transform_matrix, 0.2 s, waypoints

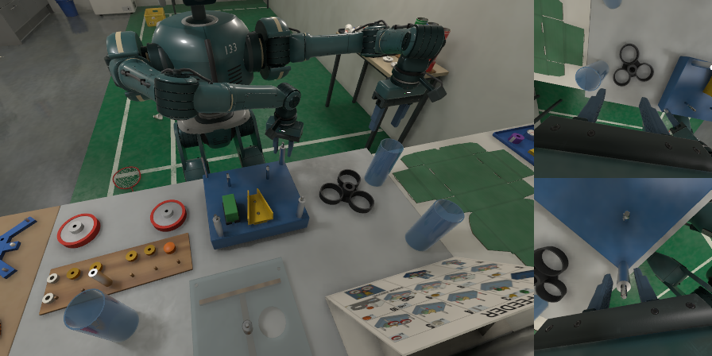R 265 180 125, -1 1 -100, -62 -79 0, 38. L 417 412 292, 0 0 -100, -7 -100 0, 60. Base. Camera 826 -76 693, -62 22 -76, 32 95 1
right matrix: 0.786 -0.618 -0.005 0.265 -0.618 -0.786 0.006 0.180 -0.008 -0.001 -1.000 0.125; gripper: 0.038
left matrix: 0.997 -0.071 0.000 0.417 -0.071 -0.997 -0.001 0.412 0.000 0.001 -1.000 0.292; gripper: 0.060
base: 0.000 0.000 0.000

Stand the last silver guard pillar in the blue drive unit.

right matrix: 0.788 -0.616 0.000 0.265 -0.616 -0.788 0.007 0.180 -0.004 -0.005 -1.000 0.155
left matrix: 0.998 -0.062 0.001 0.417 -0.062 -0.998 0.001 0.411 0.001 -0.001 -1.000 0.291
